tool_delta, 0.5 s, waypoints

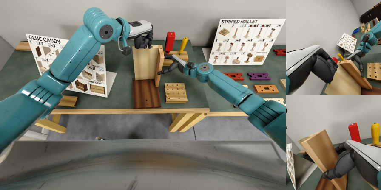R 86 509 445, -91 42 -4, -4 0 100, 73, tips 14 4 125, 21 91 126, 4 92 125. L 25 355 418, 32 93 17, -67 35 -65, 0, tips 21 -44 80, 17 -47 124, 6 -43 74. Base. Head 0 62. Camera 1474, 0 88 47, 100 0 0

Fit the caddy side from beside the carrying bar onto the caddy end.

R499483503500500500485t502549489i498466496m500481498 L514574502514502503500t500501500i500499501m500500500 B500500500
